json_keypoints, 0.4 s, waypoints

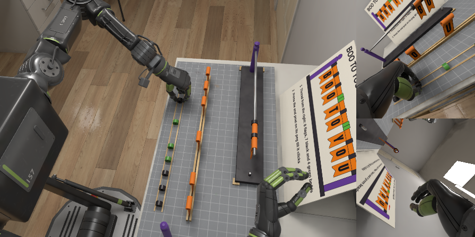R 734 8 238, 83 55 12, -56 79 27, 6, tips 15 36 124, 21 58 125, 4 58 125, -13 58 122, -28 60 109. L 394 377 27, 0 0 -100, -100 -1 0, 5, tips 15 -31 124, 16 -59 125, 6 -43 71, -10 -40 63, -21 -39 57. Base. Camera 561 -283 844, -16 57 -81, 98 17 -7
{"right": {"points": [634.2, -58.0, 224.4, 740.9, -2.5, 234.7, 726.3, 18.1, 241.7], "thumb": [15.2, 36.4, 124.5], "index": [21.0, 57.5, 125.2], "middle": [4.0, 57.7, 124.8], "ring": [-12.5, 58.3, 122.0], "little": [-27.5, 60.3, 109.3]}, "left": {"points": [393.8, 376.7, 147.4, 381.2, 376.5, 27.4, 406.6, 376.6, 27.4], "thumb": [15.2, -30.9, 124.1], "index": [16.2, -59.4, 125.3], "middle": [6.5, -43.3, 71.4], "ring": [-9.8, -40.4, 63.0], "little": [-20.9, -39.4, 57.1]}, "base": [0.0, 0.0, 0.000]}

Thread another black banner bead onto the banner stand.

{"right": {"points": [634.2, -58.0, 224.5, 741.0, -2.7, 234.7, 726.2, 18.2, 241.8], "index": [21.0, 57.0, 125.7], "middle": [4.1, 57.8, 124.8], "ring": [-12.5, 58.2, 122.0]}, "left": {"points": [394.0, 376.3, 154.9, 384.2, 376.1, 34.9, 404.2, 376.3, 34.9], "thumb": [16.3, -42.1, 120.7], "index": [17.8, -48.8, 122.4], "middle": [6.5, -43.3, 68.4], "ring": [-9.8, -40.3, 59.1], "little": [-20.8, -39.4, 54.3]}}
